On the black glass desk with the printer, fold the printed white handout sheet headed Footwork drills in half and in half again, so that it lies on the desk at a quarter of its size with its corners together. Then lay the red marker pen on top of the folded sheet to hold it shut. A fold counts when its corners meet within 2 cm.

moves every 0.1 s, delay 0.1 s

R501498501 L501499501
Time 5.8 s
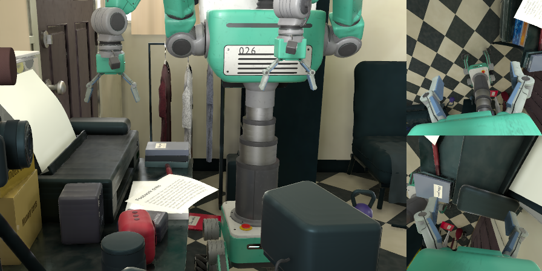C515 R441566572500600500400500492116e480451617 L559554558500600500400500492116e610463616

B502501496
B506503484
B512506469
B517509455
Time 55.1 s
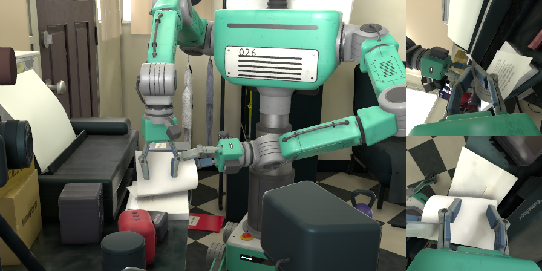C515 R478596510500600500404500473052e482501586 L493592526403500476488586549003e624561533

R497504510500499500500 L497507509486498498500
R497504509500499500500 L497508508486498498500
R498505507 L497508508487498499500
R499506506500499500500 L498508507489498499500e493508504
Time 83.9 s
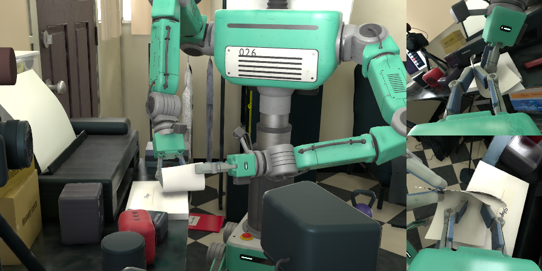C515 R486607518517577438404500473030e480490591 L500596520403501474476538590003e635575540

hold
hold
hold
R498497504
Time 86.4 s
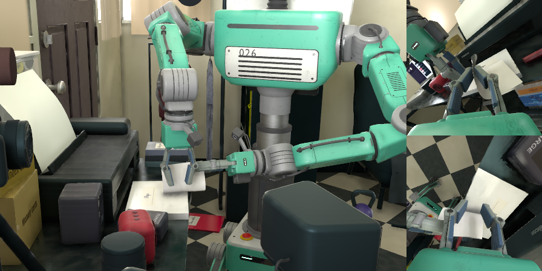C515 R490597504500600500403500474029e479514584 L500596521403500475477543587003e635574539

hold
R499498503
hold
R499498502
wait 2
R497500511
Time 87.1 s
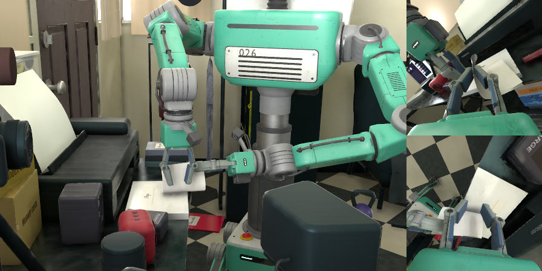C515 R489597504500600500403500474029e478513584 L500596521403500475477543587003e635574539

R494501520 L499498502498500499500
R493500522 L498499505492500497500
R495500518 L498500508486500495500e496494497
R496501515 L498503510482500493500e494491495
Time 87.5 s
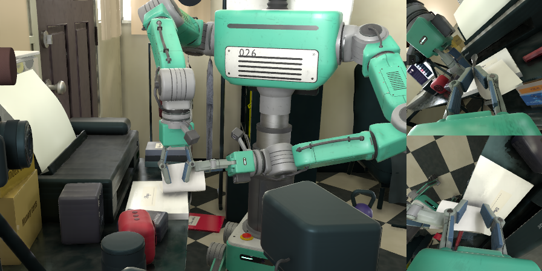C515 R487598511500600500403500474029e472505587 L500596522403501475479550584003e634572538

R497502513 L497504512479501492500
R497503512 L497505511477501490500
R497505511 L497506510475501488500
R497505509 L497507510475502488500
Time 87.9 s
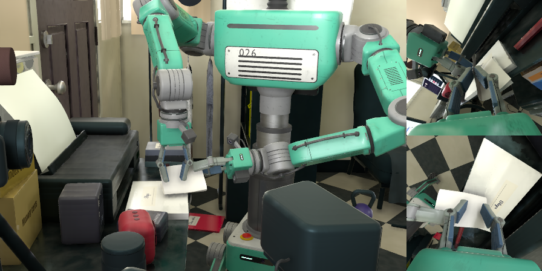C515 R486600516500600500403500475029e470502589 L499598526403505475488577563003e630564534

R498506508 L497508510475502488500
R499506506 L498509508476503488500e484480494
R499507505 L499509506479503488500e486481495
L499505504488502492500
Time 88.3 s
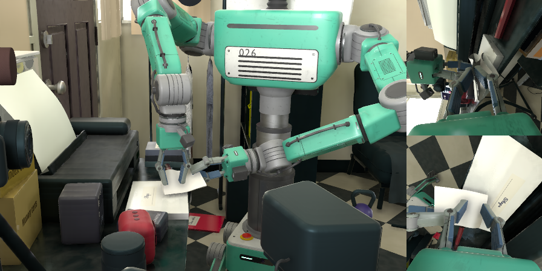C515 R485603519500600500403500474029e469503589 L498603530404514475505595531003e623555531

L500500502496500497500
L500498501
hold
R500499501
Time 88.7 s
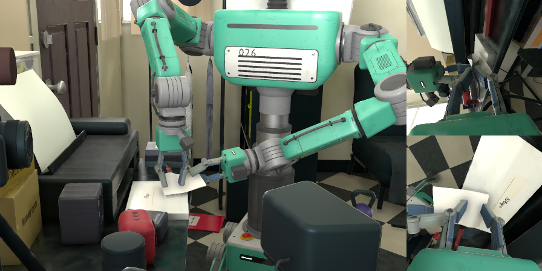C515 R485604519500600500403500475029e469503589 L498604530405516475510596525003e622553531

hold
hold
R501500501
hold
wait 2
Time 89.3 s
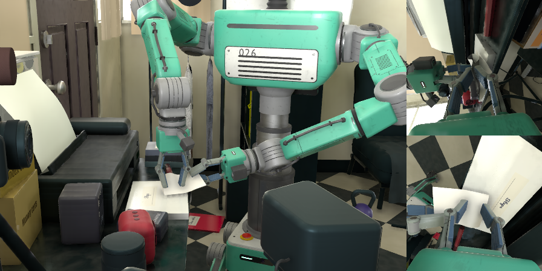C515 R485604519500600500403500474029e469503589 L498604530405516475510596525003e622553531

R502502501
R503507501 L500499501499501500500
R503510501e501513496 L501500502497501499500
R502510500e500513497 L501501503497501497515
R501507500e500511497 L500499503498501498500
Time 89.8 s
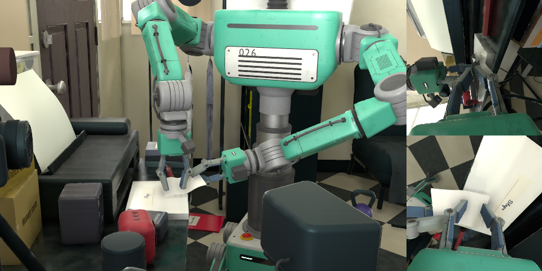C515 R486607519500600501403500474030e469505588 L498605530405517475512597523003e621552531

Re499508499 L499498503
hold
R500505501
hold
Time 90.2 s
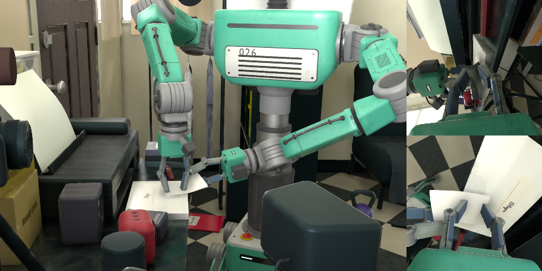C515 R486607519500600500403500474030e469506588 L498605531405518475513597521018e621552531

L502499501
L510498503
L518496505
L522494506
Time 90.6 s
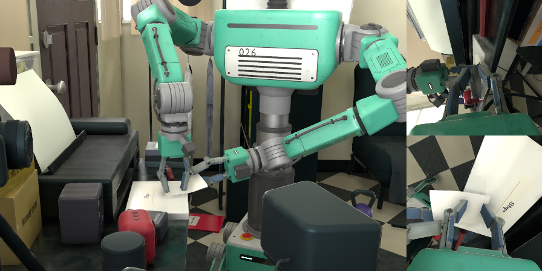C515 R486607519500600500403500475030e469506588 L502604532405518475513597521018e625551530

L521494504500500500532
L515500498499500499500e515502500
L508505491497501499500e510505501
L505508488497501499500e505504501
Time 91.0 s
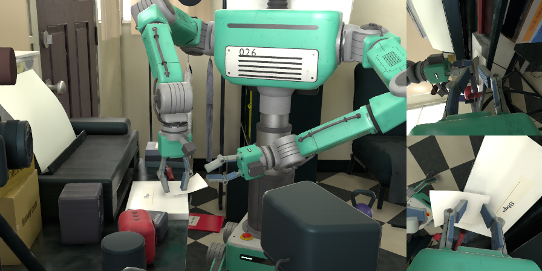C515 R486607519500600500403500475030e469506588 L509604531405519475514597519019e631550530

L505507487497501498500e504503501
L505507487497501498500
L505506487497500498500
L503504493498500499500
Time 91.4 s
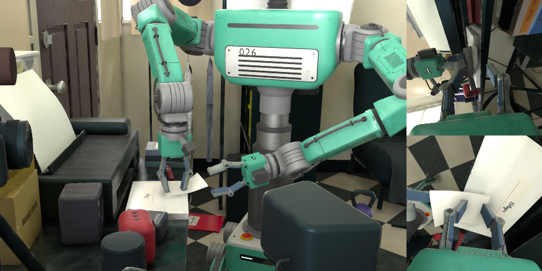C515 R486607519500600500403500475030e469506588 L511608526405520475517597515050e633551530

hold
hold
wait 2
L494496499499500501504
L489494496499500503500
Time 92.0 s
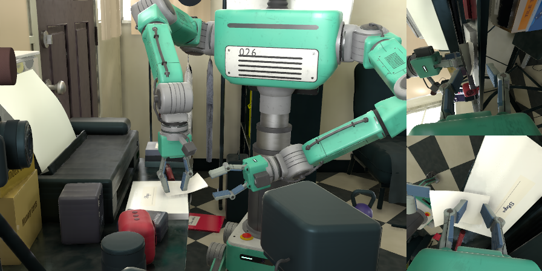C515 R486607519500600500403500475030e469506588 L511608525405520475517598514050e633552530

L485495495499500504500
L485498495499500504500
L485500496499500503500
L487501497499500502460
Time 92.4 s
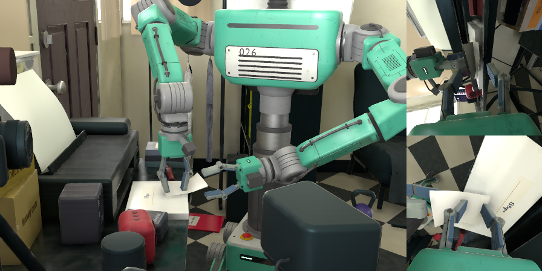C515 R486607519500600500403500475030e469506588 L505607522404514475511599513054e628555531

L492501499500500502460
L497501500500500501460
L500502500499499503500
L501504501498500506460e502520507
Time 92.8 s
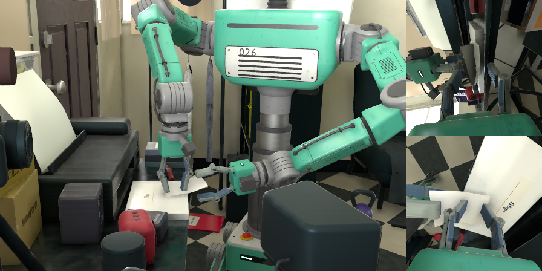C515 R486607519500600500403500475030e469506588 L502608521404511475509599512036e626558532

L501506501498500508477e502524509
L501507501498500507500e499520508
L501504501
L501502501501500502500
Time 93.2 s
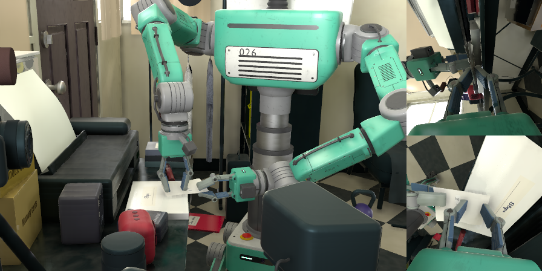C515 R487607519501600500403501474030e469506588 L502611522403501475499600508003e627566535

L501500501501500501500
hold
hold
R499491502
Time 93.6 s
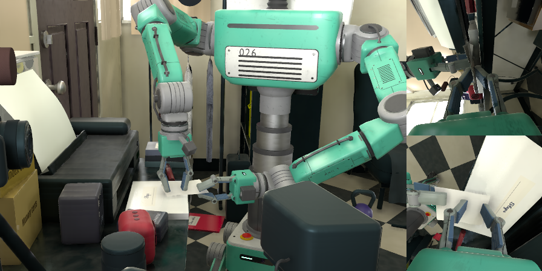C515 R487607519501600500403501475030e469506588 L502611522403500475498600508003e627566535

R498477505500500501504
R497473514 L501497501
R496478525 L500495501
R495487539499501500500
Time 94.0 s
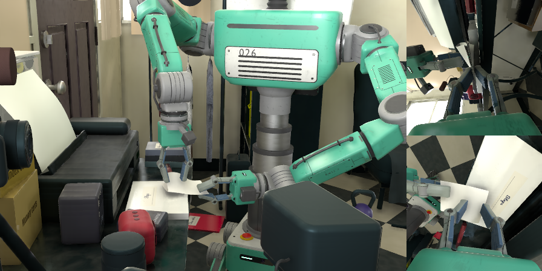C515 R486599522500600500403500474029e467496592 L503611522403500475498600509003e627566535

R493493549500502500500
R493495553500502500500 L500498502
R493496553500502500500e487475521
R492496552501502500500
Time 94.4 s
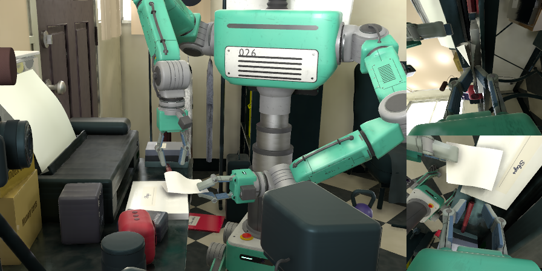C515 R483596543500600499403500477034e461481602 L502610522403500475498600509003e627565535

R493496549501502500500
R496497531
R499498511
hold
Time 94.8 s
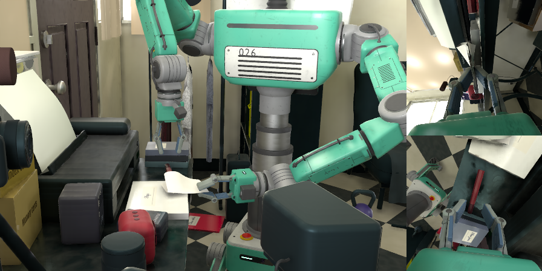C515 R480595559500600499402500479034e460474608 L502610522403500475498600509003e627565535

hold
hold
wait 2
L501498501
hold
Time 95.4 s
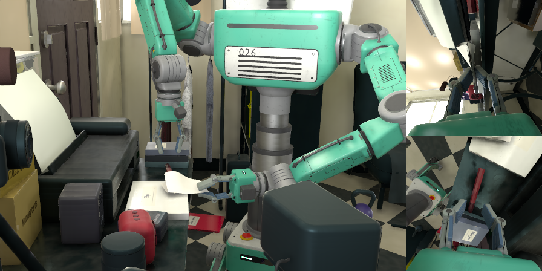C515 R480596559500600500402500479034e460474608 L503610522403500475498600509003e627565535

hold
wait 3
R501513497500501500500
R502526494500502500500
R502528495500502500500 L501499500
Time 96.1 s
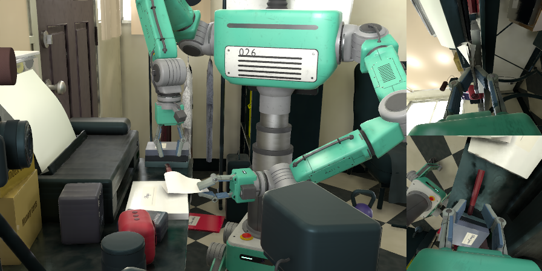C515 R481601558500600500402500481034e461478604 L503610522403500475498600509003e627565535

R502523497
R501519499
R501516501
R501508501
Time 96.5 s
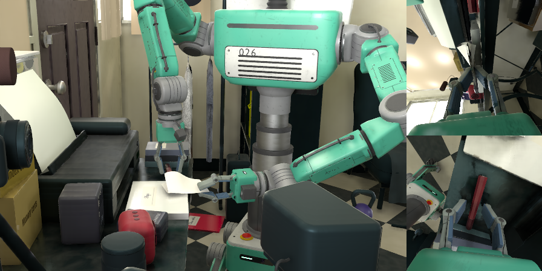C515 R481611557500600500402500482034e464485599 L503610522403500475498600509003e627565535

hold
R500498501
R500499501500500500465
L500499501
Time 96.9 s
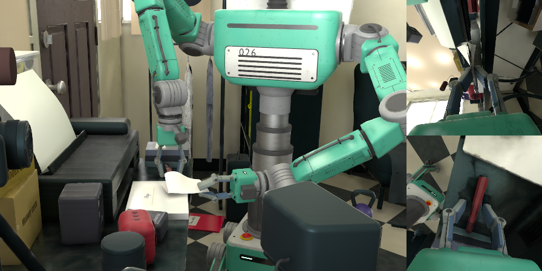C515 R481612557500600500402500481034e464485598 L503610522403500475498600509003e627565535

hold
hold
hold
hold
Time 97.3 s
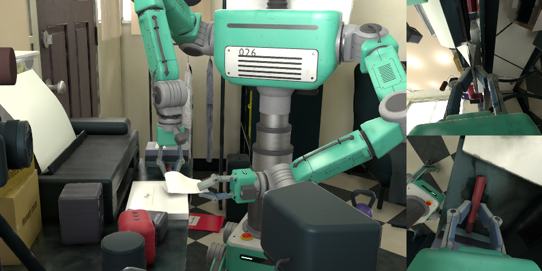C515 R481612557500600500402500482015e464485598 L503610522403500475498600509003e627565535

hold
hold
R500490501
R500480501
R500469501e491485514
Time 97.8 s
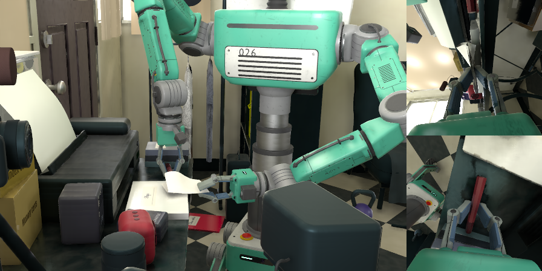C515 R481609557500600500402500482015e463482600 L503610522403500475498600509003e627565535

R501464501e490483517 L500498502
R503466501e493485515 L500495509500502500500
R506471500500498500500 L500491518500505500500
R512481500500494500500 L500493528500509500500
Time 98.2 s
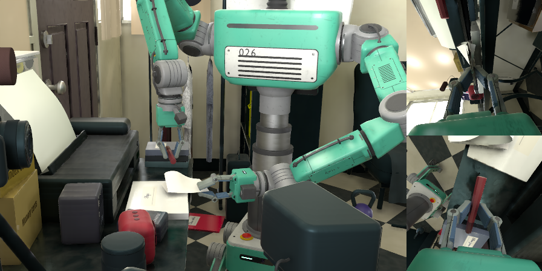C515 R482595557500600500402500481015e461474607 L503609524403500477498600509003e628564534

R519490500500491500500 L499497537500511500500
R522496499500490500500 L498499541500512500500e498500500
R522499499500491500500 L499499541500513500500e496500500
R514509500500494500500 L500500536500512500500e494499500
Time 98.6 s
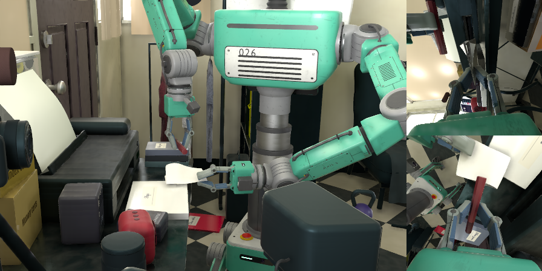C515 R490592556500600500405500468015e465474606 L502609540400500493500600510003e627564534

R505519501 L499502529499509500500
R500523501 L499509518499505500500
R499522501 L499513508500502500500
R500517501 L500508503
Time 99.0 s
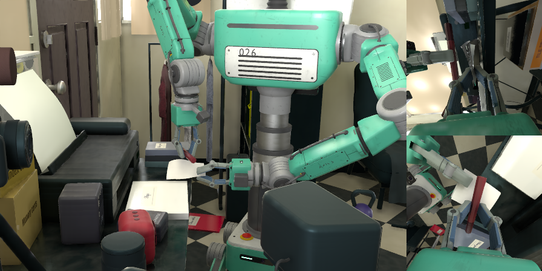C515 R492600556500600500406500465015e467479601 L502612550400500504501600509003e625565535

R500514501
R501513501
R500513501
R500512501
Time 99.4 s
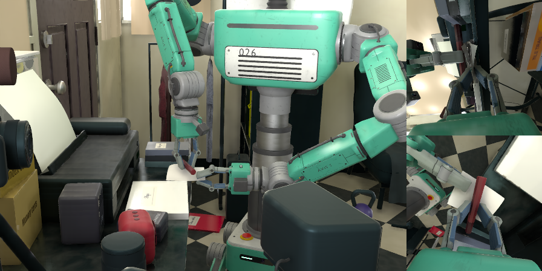C515 R492607556500600500406500465015e469483597 L502613550400500504501600509003e624565535

R500512501
hold
R500503501
L500498501
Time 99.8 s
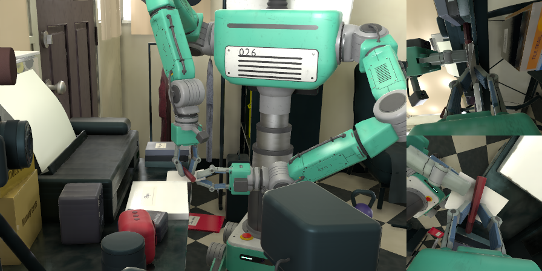C515 R492611556500600500406500465015e470484596 L502613550400500504501600509003e624565535

hold
L500498501500500500537
R500502501
hold
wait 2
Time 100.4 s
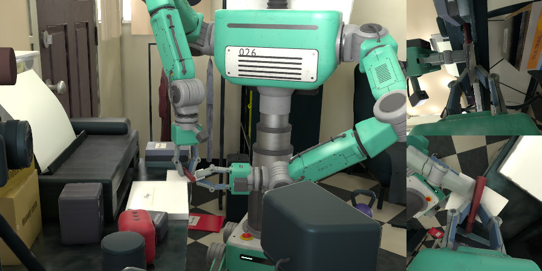C515 R492611556500600500406500465015e470485596 L502613550400500504501600509027e625565535

hold
L502499500
L512499500
R499502501 L522499500
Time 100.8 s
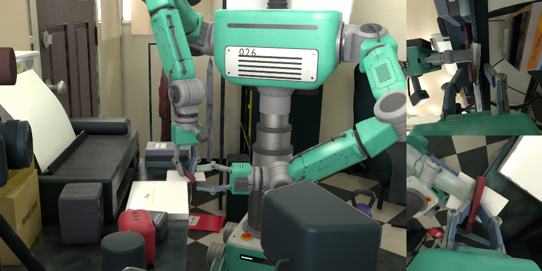C515 R492611556500600499406500465015e470485596 L504613550400501504501600509040e626565535

R494502502500497500500 L528497500
R487502503500494500500e482507503 L528494500e525494498
R482502505501493500500e479508505 L528491500e527493498
R482502506501493500500e482507504 L528488500e526490498
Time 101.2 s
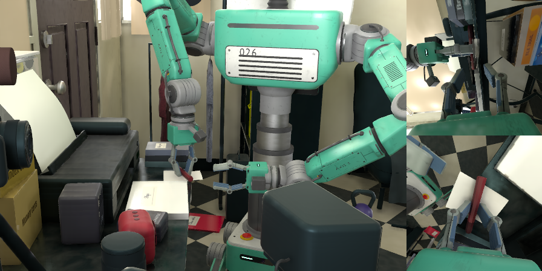C515 R488611556500600499409500459015e465485598 L516611550400501504501600509040e638562534

R483501506501494500500 L528487500e526487498
R485502506500495500500 L526487500e524487499
R488502506500497500500 L516492501e514493500
R491501506
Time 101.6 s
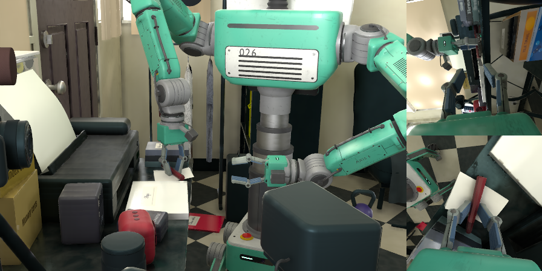C515 R482611558501600499412500452015e459485600 L527607550400501504501600509040e648557533

hold
hold
R499502502
hold
hold
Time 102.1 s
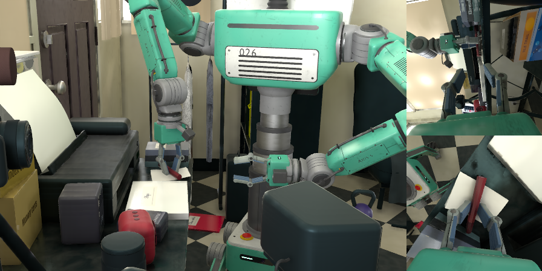C515 R481611559500600499412500452015e459485601 L527607550400500504501600509040e648557533

hold
hold
L498499501
hold
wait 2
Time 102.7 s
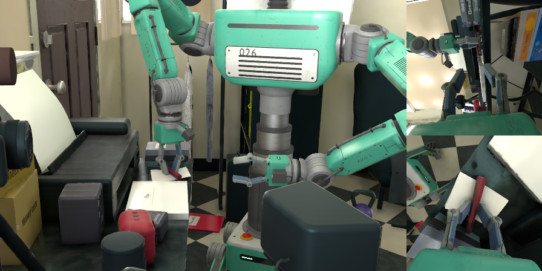C515 R481611559500600499412500452015e459485601 L526607550400500504501600509040e648557533

hold
R499500502
R499498502501500500510
R499498502
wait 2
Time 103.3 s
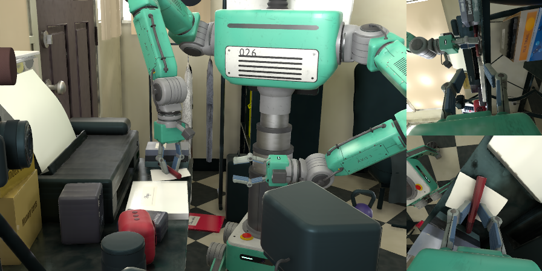C515 R481610559500600500412500452018e458485601 L526607550400500504501600509040e648557533

hold
hold
hold
hold
R500497502
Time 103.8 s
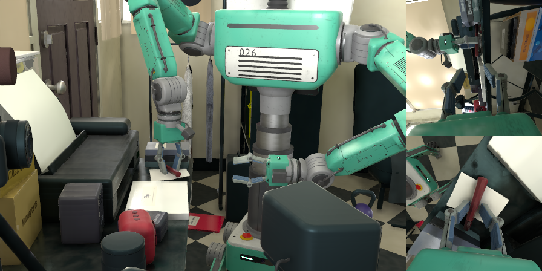C515 R481610559500600500412500452024e458485601 L526607550400500504501600509040e648557533

R500494502
R500492502
R500491501
R500490501
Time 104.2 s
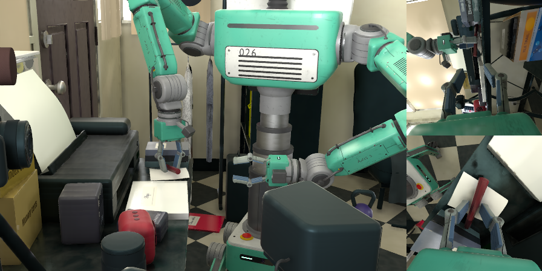C515 R481608559500600500412500452025e458483602 L526607550400500504501600509040e648557533

R500488501
R500480501
R501471501
R505467502
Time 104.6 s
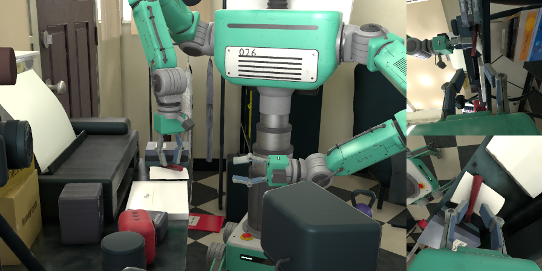C515 R481601559500600500412500452025e457478607 L526607550400500504501600509040e648557533

R510467502
R518468502e505485510
R524469502e509486507
R528469502e512486506
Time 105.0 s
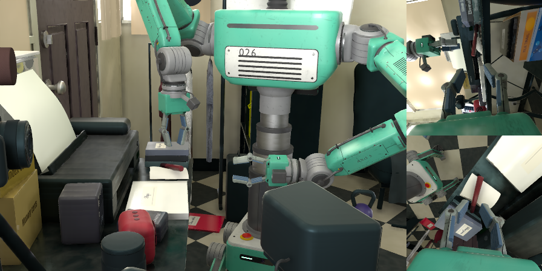C515 R487587559500600500412500452025e460470612 L526607550400500504501600509040e648557533

R528471502e512488505
R517482502e507495502
Re501500499
R500499501
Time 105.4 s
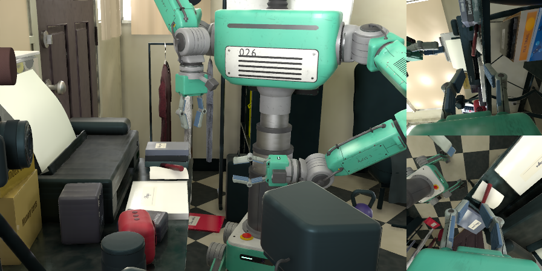C515 R496578560500600500412500452025e464466614 L526607550400500504501600509040e648557533

hold
hold
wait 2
R499500501
hold
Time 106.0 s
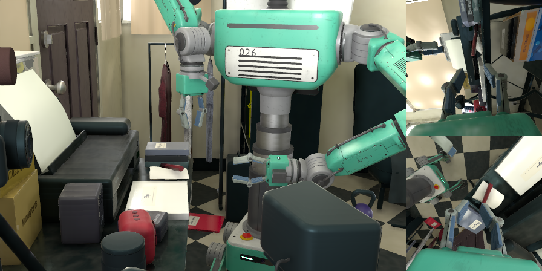C515 R496578560500600500412500452025e463466614 L526607550400500504501600509040e648557533

hold
hold
R482507493500508500493
R465515485500516500500
